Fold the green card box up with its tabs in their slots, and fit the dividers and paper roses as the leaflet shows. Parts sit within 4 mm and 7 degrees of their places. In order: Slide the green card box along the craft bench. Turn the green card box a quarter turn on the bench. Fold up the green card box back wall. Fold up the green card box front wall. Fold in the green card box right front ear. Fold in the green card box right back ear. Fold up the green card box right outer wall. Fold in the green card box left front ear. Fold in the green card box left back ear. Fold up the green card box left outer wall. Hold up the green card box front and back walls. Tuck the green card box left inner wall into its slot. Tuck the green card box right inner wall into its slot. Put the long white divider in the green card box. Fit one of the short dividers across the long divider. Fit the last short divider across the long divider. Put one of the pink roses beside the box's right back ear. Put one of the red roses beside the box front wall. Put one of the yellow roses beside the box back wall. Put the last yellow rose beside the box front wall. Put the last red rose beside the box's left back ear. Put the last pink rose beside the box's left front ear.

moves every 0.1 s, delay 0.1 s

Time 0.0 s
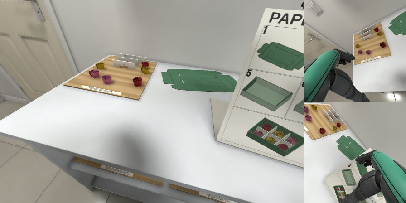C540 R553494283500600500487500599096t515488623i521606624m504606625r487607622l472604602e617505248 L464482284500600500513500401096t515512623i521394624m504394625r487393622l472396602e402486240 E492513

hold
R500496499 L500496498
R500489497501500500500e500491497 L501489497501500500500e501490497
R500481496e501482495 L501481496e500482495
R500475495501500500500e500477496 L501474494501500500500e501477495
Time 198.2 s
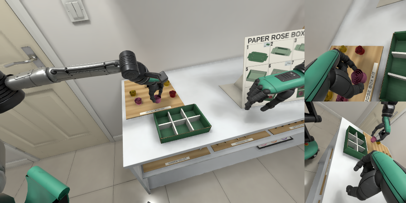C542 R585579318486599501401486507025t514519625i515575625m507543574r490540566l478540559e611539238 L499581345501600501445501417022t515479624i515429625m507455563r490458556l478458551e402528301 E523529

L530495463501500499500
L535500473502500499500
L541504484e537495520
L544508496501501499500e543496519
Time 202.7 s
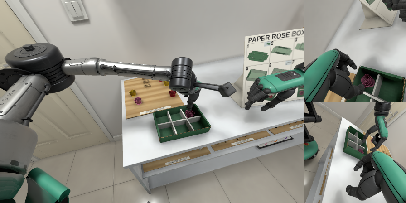C543 R585579318486599501401486507025t514519625i515575625m507543574r490540566l478540559e611539238 L533581332504600506445507417026t515482624i515425626m507457574r490459565l478461559e432525314 E523529

L484502536494501495500t500502500i500498500e478506495
L479503547492501493500t500503500i500498500e474505493
L478503552492501492500t500502500
L479503552492501492500
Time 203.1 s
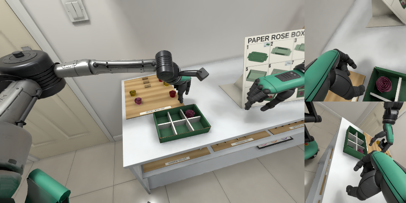C542 R585579318486599501401486507025t514519625i515575625m507543574r490540566l478540559e612539238 L526583348512599496445504417030t515485624i515422626m507457574r490459566l478461559e424527312 E523529

L481502550492501492500t500502500i500498500
L483501542494501494500t500504500i500496500
L486501531496500495500
L492500516498500497500
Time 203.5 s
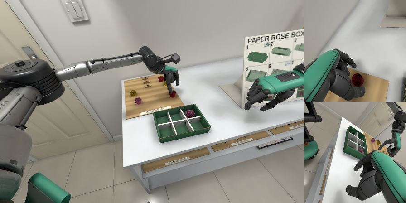C542 R585579318486599501401486507025t514519625i515575625m507543574r490540566l478540559e611539238 L519584367522597485444500417035t515487624i515419626m507457574r490459566l478461559e421532312 E523529

hold
hold
hold
L501509500
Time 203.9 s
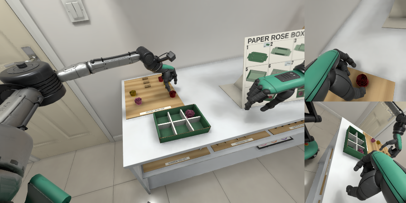C542 R585579318486599501401486507025t514519625i515575625m507543574r490540566l478540559e611539238 L518584370523596484443500418037t515489624i515418626m507457574r490459566l478461559e421533312 E523529

L502518500
L501520499
L499516500e500503500
L498514500e500502500
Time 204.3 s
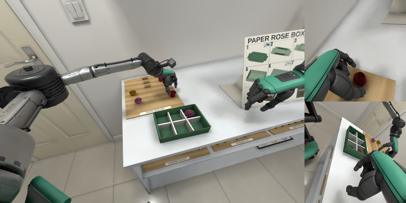C542 R585579318486599501401486507025t514519625i515575625m507543574r490540566l478540559e611539238 L518591370523596484443500418037t515489624i515418626m507457574r490459566l478461559e422535312 E523529

L499512499e501503500
L500507499
hold
L500500500
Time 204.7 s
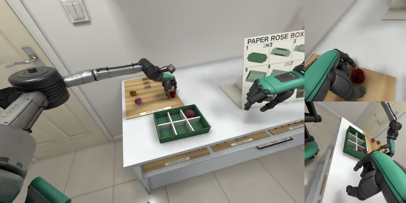C542 R585579318486599501401486507025t514519625i515575625m507543574r490540566l478540559e611539238 L518595370523596484444500417037t515489624i515418626m507457574r490459566l478461559e422537312 E523529

Lt500496500i500502500
Lt500494500i500505500
hold
Lt500496500i500505500
Lt500496500i500505500
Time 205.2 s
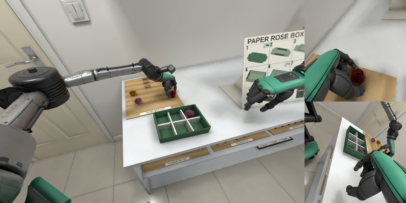C542 R585580318486599501401486507025t514519625i515575625m507543574r490540566l478540559e611539238 L518596370523596484444500417030t515484624i515422626m507457574r490459566l478461559e422537312 E523529

Li500505500
Lt500496500i500506500
Lt500496500i500506500
Lt500499500i500502500
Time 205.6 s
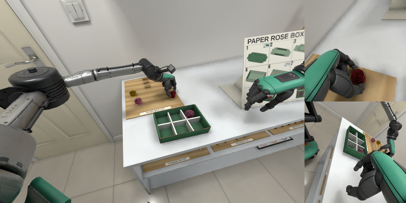C542 R585579318486599501401486507025t514519625i515575625m507543574r490540566l478540559e611539238 L518595370523596484444500417023t515480625i515428626m507457574r490459566l478461559e422537312 E523529

Lt500495499i500506499m500500499r500500499l501500499
L500499500t501492499i501508498m500500497r500500497l501500497
L500493500i501508498
L500487499t501490498i501510498m500500497r500500497l501500497
L500484499t500489498m500500497r500500497l501499498
L500483499m500500497l501499498
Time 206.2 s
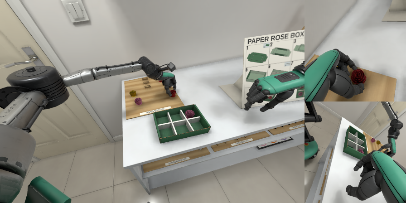C542 R585580318486599501401486507025t514519625i515575625m507543574r490540566l478540559e611539238 L518593370523596484444500417022t515480624i515430625m507457571r490459562l479461556e422536312 E523529

L500481499i501510498m500500497r500500497l500500498
L500481500m500500497l500500498
L500487500i502511498m500500497r500499497l500500498
Lt501489498m500500497l500499498
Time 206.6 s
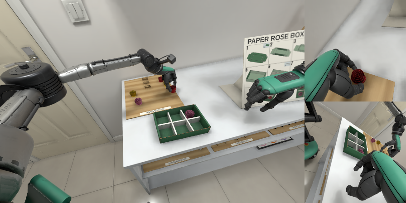C542 R585579318486599501401486507025t514519625i515575625m507543574r490540566l478540559e611539238 L518585370523596484444500417021t515479624i515429625m507457567r490460559l479460553e421533312 E523529

Lr500499498
Li501512498m500499498r500499499l500499499
L501499497t501488498r500499499l500499499
L502497481i501512497m500499499
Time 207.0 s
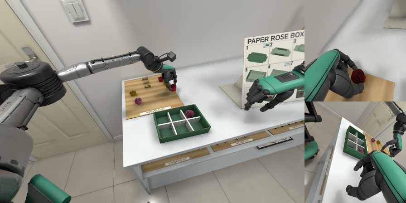C542 R585580318486599501401486507025t514519625i515575625m507543574r490540566l478540559e611539238 L518584370523596484444500417022t515479624i516429626m507456564r490458557l479459551e421533312 E523529

L502495465r499499499e485492494
L502492455
L502491452499500500500
L505491451
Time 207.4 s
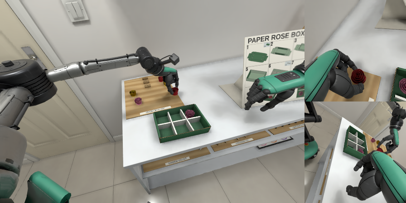C542 R585579318486599501401486507025t514519625i515575625m507543574r490540566l478540559e611539238 L519582357523596485444501417022t515479624i515430625m507455563r490457556l478459551e416530309 E523529

L509493452
L516496455
L522501457e513494506
L525509459
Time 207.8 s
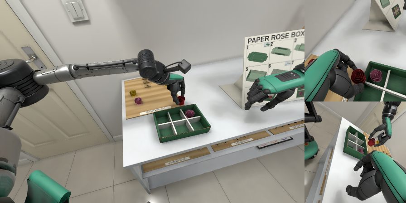C542 R585579318486599501401486507025t514519625i515575625m507543574r490540566l478540559e612539238 L523579336524596484444500417022t515479624i515430625m507455563r489457556l478459551e413529308 E523529

L525513463
L520512469
L514508477
L507503487
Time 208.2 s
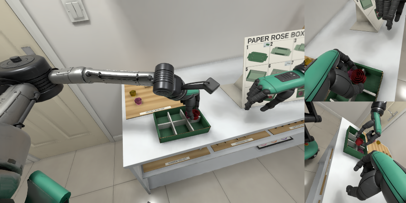C542 R585579318486599501401486507025t514519625i515575625m507543574r490540566l478540559e611539238 L533583320523596484444500417022t515479624i515430625m507455563r489457556l478459551e422529312 E523529

hold
L500500500
hold
L500500500
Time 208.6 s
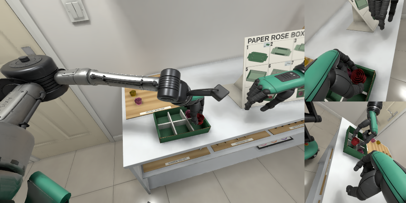C542 R585579318486599501401486507025t514519625i515575625m507543574r490540566l478540559e611539238 L535584317523596484444500417022t515479624i515430625m507455563r489457556l478459551e424530313 E523529

hold
L501500499
L502500499
L501502499501500500500
L500506500
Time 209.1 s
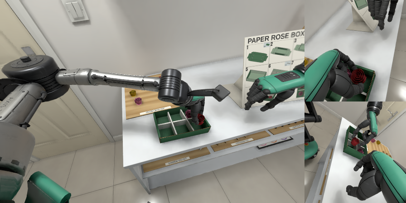C542 R585579318486599501401486507025t514519625i515575625m507543574r490540566l478540559e611539238 L536585317523596484444500417022t515479624i515430625m507455563r489457556l478459551e425530313 E523529

L500511500
L500514500e502503501
L500514500
L500512500
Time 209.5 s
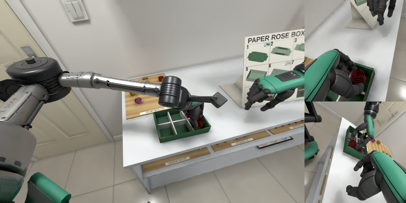C542 R585579318486599501401486507025t514519625i515575625m507543574r490540566l478540559e611539238 L536590317523596484444500417022t515479624i515430625m507455563r489457556l478459551e426531313 E523529

L500510499
L500508499
L500505500
L500502500
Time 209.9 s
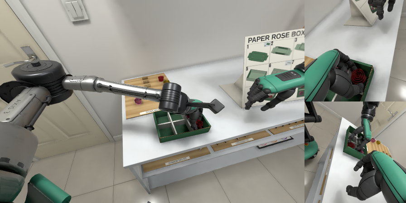C542 R585579318486599501401486507025t514519625i515575625m507543574r490540566l478540559e612539238 L536594316523596485444500417022t515479624i515430625m507455563r489457556l478459551e426533313 E523529

Lt501493499i501506499
L499500499t500501500i500501500
Li500499500
Lt500502500i500499500
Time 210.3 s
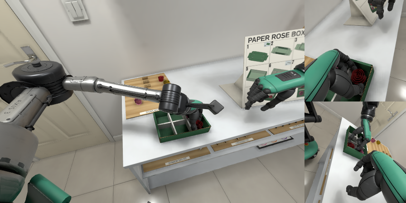C542 R585579318486599501401486507025t514519625i515575625m507543574r490540566l478540559e611539238 L535594316523596485444500417024t515481624i515429626m507455563r489457556l478459551e426534313 E523529

Lt500502500i500498500
Li500498500
hold
Lt500499500i500498500m500501505r500502503l500501501
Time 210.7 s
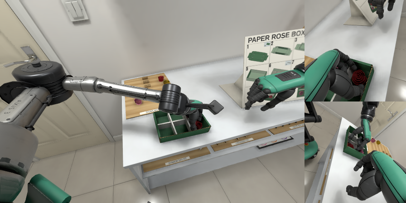C542 R585579318486599501401486507025t514519625i515575625m507543574r490540566l478540559e611539238 L535594316523596485444500417027t515483624i515427626m507455563r489457556l478459551e426534313 E523529

L500499500m500500506r500502506l501502505
Lm500500506r500501504l500501504
L500495500m500500506r500500503
L500490500r500500502l500500502
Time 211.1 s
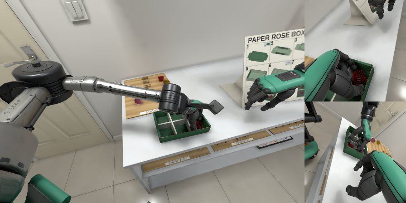C543 R585579318486599501401486507025t514519625i515575625m507543574r490540566l478540559e611539238 L535594316523596484444500417026t515482624i515425626m507456569r490459561l478460555e426534313 E523529

L501485500
L501483500m500500501r500500502
L500481500m500500501r500500502l501500502
L500478500r500500502e499487499
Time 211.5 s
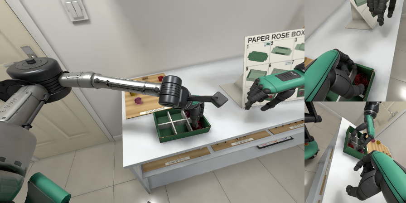C542 R585579318486599501401486507025t514519625i515575625m507543574r490540566l478540559e611539238 L536588316523596485444500417026t515482624i515425626m507456573r490459563l478460557e426532313 E523529

L500481500r500500502
L500491500l500500502
L500498500
Lr500501501
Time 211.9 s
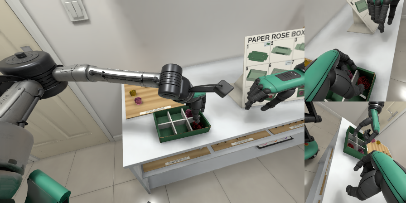C543 R585579318486599501401486507025t514519625i515575625m507543574r490540566l478540559e611539238 L536581317523596485444500417026t515482624i515425626m507456574r490459565l478461559e425528313 E523529

hold
L495498508501500502500t500503500i500497500
L487495523503500505500
L480493535505500508500
L478491541506500509500
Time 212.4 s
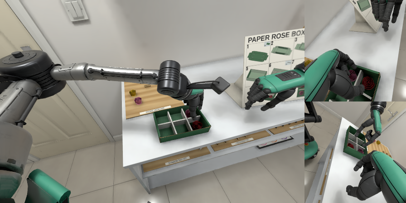C543 R585579318486599501401486507025t514519625i515575625m507543574r490540566l478540559e611539238 L533581321520597487444500417029t515483624i515423626m507456574r490460566l478460560e424527312 E523529

L477491543506500509500t500505500i500496500e493491496
L477493544506500508500i500495500e493491496
L478496546506500507500
L481500549505500507500
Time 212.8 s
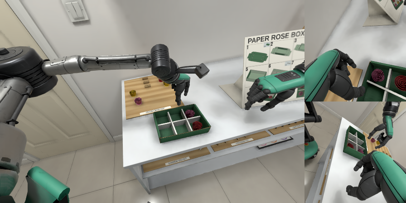C542 R585579318486599501401486507025t514519625i515575625m507543574r490540566l478540559e611539238 L523578341507600495443500417035t515488624i515419626m507456574r490460566l478460560e420524311 E523529

L485503551504500506500
L490505551504500505500
L494506551504500504500
L497507550504500504500e522502507
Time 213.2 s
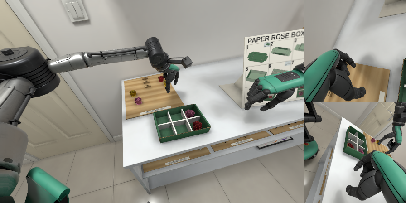C542 R585579318486599501401486507025t514519625i515575625m507543574r490540566l478540559e611539238 L515579363498600501443500418037t515489624i515417626m507456574r490460566l478460560e423525312 E523529

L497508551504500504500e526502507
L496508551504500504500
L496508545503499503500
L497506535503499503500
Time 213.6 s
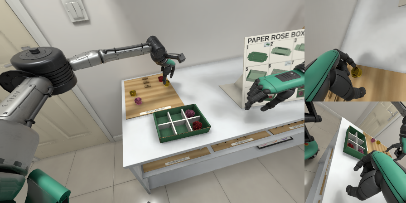C542 R585579318486599501401486507025t514519625i515575625m507543574r490540566l478540559e611539238 L513582386491599505443499418037t515489624i515417626m507456574r490460566l478460560e434527315 E523529

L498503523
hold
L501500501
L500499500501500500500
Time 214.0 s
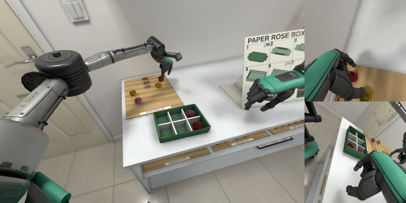C542 R585579318486599501401486507025t514519625i515575625m507543574r490540566l478540559e611539238 L512584396488599507444499417037t515489624i515417626m507456574r490460566l478460560e441530316 E523529

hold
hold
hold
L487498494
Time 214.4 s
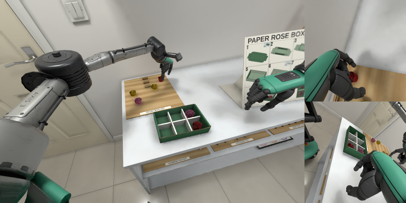C542 R585579318486599501401486507025t514519625i515575625m507543574r490540566l478540559e611539238 L512584397488599508444500417037t515489624i515417626m507456574r490460566l478460560e441530316 E523529

L474498490
L466499488
L466499488e466494492
L472499490e472495492
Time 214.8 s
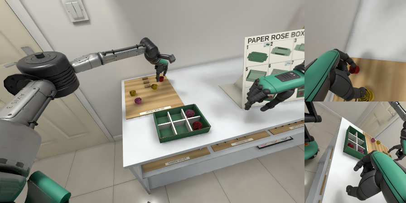C542 R585579318486599501401486507025t514519625i515575625m507543574r490540566l478540559e611539238 L503584393488599508444500417037t515489624i515417626m507456574r490460566l478460560e430529314 E523529

L481499493
L490500496
hold
hold
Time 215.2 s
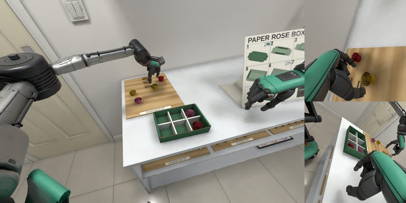C543 R585579318486599501401486507025t514519625i515575625m507543574r490540566l478540559e611539238 L494583390488599508444500417037t515489624i515417626m507456574r490460566l478460560e421528311 E523529

L500500500
hold
hold
L499508499
L499516499
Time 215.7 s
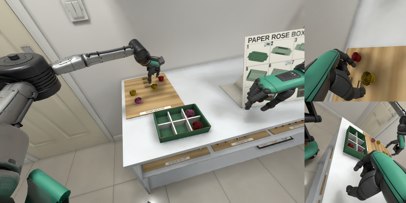C542 R585579318486599501401486507025t514519625i515575625m507543574r490540566l478540559e611539238 L494584390488599508444500417037t515489624i515417626m507456574r490460566l478460560e421528311 E523529

L499519499
L500517499
L500515499
L500512499
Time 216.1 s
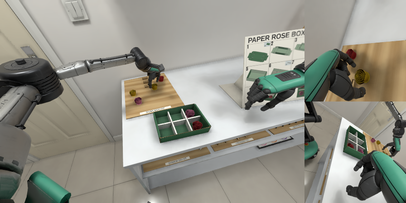C543 R585579318486599501401486507025t514519625i515575625m507543574r490540566l478540559e611539238 L494592390488599508444500417037t515489624i515417626m507456574r490460566l478460560e421531312 E523529

L499507499
L500502500
hold
L500499500
Lt500496500i500503500
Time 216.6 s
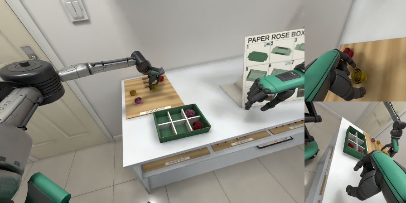C542 R585579318486599501401486507025t514519625i515575625m507543574r490540566l478540559e611539238 L494595389488599508444500417037t515489624i515417626m507456574r490460566l478460560e421532312 E523529

Lt500494500i500505500
Li500505500
Lt500496500i500505500
Lt500496500i500505500
Li500505500
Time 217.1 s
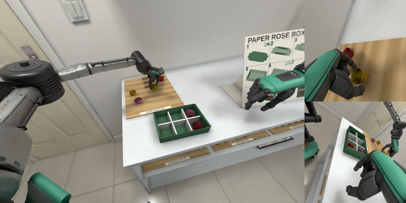C542 R585579318486599501401486507025t514519625i515575625m507543574r490540566l478540559e611539238 L493595390488599508444500417030t515484624i515422626m507456574r490460566l478460560e421532312 E523529

Lt500496500i500506500
Lt500496500i500506500
Lt500499500i500502500
Lt501494499i501506499m500500499r500500499l501500499
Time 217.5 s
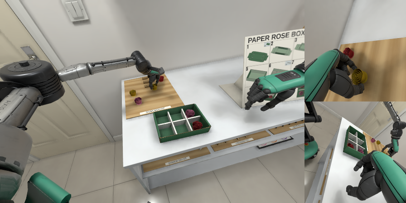C542 R585579318486599501401486507025t514519625i515575625m507543574r490540566l478540559e611539238 L493594390488599508444500417023t515480625i515428626m507456574r490460566l478460560e421532312 E523529

L500499500t501490498i501510498m500500497r500500497l501500497
L500494500t501488497i501511497
L500488500t501487498i501513497m500500497r500500497l501500497
L500484500t501487498m500500497r500500497l501500498
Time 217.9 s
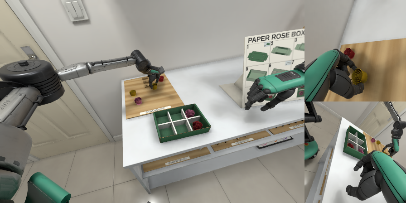C543 R585579318486599501401486507025t514519625i515575625m507543574r490540566l478540559e611539238 L493593390488599508444500417022t515479624i515429625m507456571r490460563l479460557e421532312 E523529

L500482500m500500497l500500498
L500481500m500500497r500500497l500500498e500491499
L499481500e500490499
L500488500m500500497r500499497l500499498
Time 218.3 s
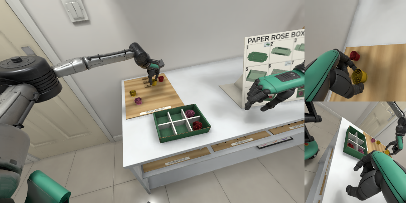C542 R585579318486599501401486507025t514519625i515575625m507543574r490540566l478540559e611539238 L494585390488599508444500417022t515479624i515429625m507456567r490460560l479460554e421530311 E523529

L500497500
L500499500m500500497r500499498l500499498
hold
L500499497
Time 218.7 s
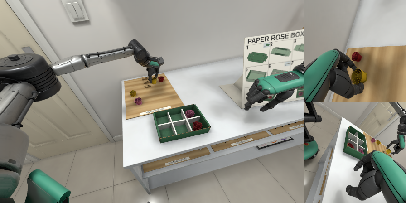C542 R585579318486599501401486507025t514519625i515575625m507543574r490540566l478540559e611539238 L493584390488599508444500417022t515479624i515429625m507456564r490459558l478459552e421528311 E523529

L502498482m500499499r500499499l500499499
L505496466
L506494457
L506493454500500500500t500487498r500498499
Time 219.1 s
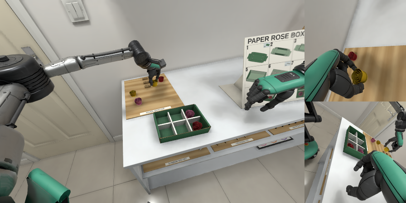C542 R585579318486599501401486507025t514519625i515575625m507543574r490540566l478540559e611539238 L495583380488599508443500418022t515479624i515429625m507455563r490459557l478458551e417528310 E523529

L506493453e484494491
L506495452500500500500
L509496452
L512497453500500499500
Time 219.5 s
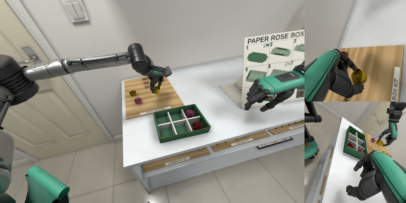C542 R585579318486599501401486507025t514519625i515575625m507543574r490540566l478540559e611539238 L498580360489599510444502417022t514479625i515429625m507455563r490457556l478458551e409526306 E523529

L518498455
L525501457500500500500e515494508
L529506461500500500500e524495512
L530510466e527498513
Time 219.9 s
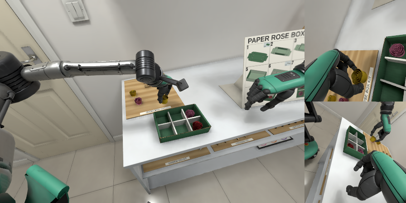C542 R585579318486599501401486507025t514519625i515575625m507543574r490540566l478540559e612539238 L507580340490599511444503417022t514479625i515429625m507455563r490457556l478458551e411524306 E523529

L526510473500500499500e526500511
L519507480e520500508
L510504489e511499504
Le504499501
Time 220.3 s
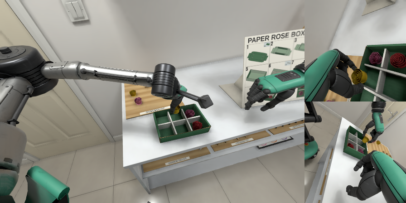C542 R585579318486599501401486507025t514519625i515575625m507543574r490540566l478540559e611539238 L516584330491599511444504417022t514479625i515429625m507455563r490457556l478458551e421524311 E523529

hold
hold
L500501499500501500500
L501503497
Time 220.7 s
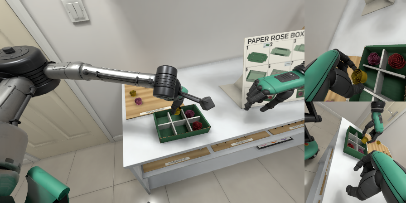C542 R585579318486599501401486507025t514519625i515575625m507543574r490540566l478540559e611539238 L517584330491599511444504417022t514479625i515429625m507455563r490457556l478458551e423524312 E523529

L501506497
L500508499
L499511500
L499514499
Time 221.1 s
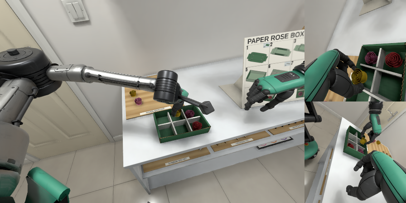C542 R585579318486599501401486507025t514519625i515575625m507543574r490540566l478540559e611539238 L517587329491599511443504418022t514479625i515429625m507455563r490457556l478458551e423525312 E523529

L499515499
L500513500
L500509500
L500506499
